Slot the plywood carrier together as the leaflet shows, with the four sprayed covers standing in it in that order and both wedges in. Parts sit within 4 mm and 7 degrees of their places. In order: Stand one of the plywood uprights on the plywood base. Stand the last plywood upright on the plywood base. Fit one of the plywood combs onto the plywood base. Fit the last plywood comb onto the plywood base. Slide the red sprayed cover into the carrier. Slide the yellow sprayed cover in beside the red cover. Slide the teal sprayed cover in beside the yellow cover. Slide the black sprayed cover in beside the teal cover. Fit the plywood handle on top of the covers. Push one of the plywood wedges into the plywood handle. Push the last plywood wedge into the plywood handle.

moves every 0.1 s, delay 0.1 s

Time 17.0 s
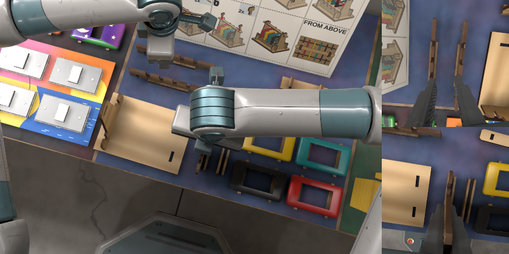C578 R512733288500600499596499472006e597663278 L493731337500600499492499400030e410671319

R465507506501501501500e467503513 L513508512501515500500
R472505505 L508504507501509499500
R480503503
R489502502
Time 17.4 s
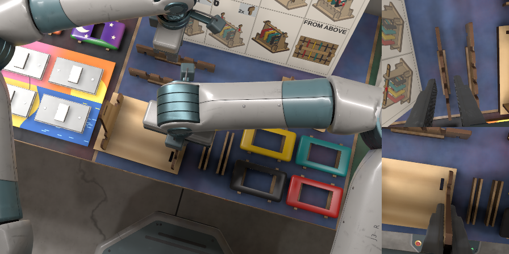C578 R499736291500600500596500471006e583664284 L498734341500600500474500404030e416674320

R495501500
hold
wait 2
R502501498 L500500499
R504503498 L500501499
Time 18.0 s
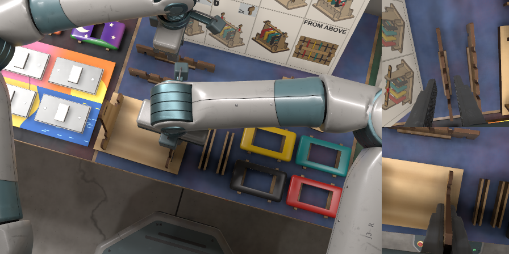C578 R498737292500600500596500471006e582665284 L498734341500600500474500404030e416674320

R504505498 L500503499
R502505499 L501505499
R500503499 L501507499
R499501499 L501509499
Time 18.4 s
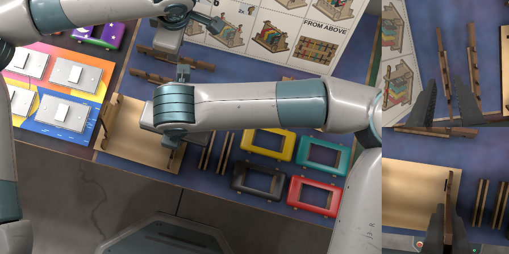C578 R499738291500600500596500471006e583666284 L498736341500600500474500404030e415675320

R498502499 L500511499
R498502500 L500512499
R497502500 L500513499
R497502500 L500512499
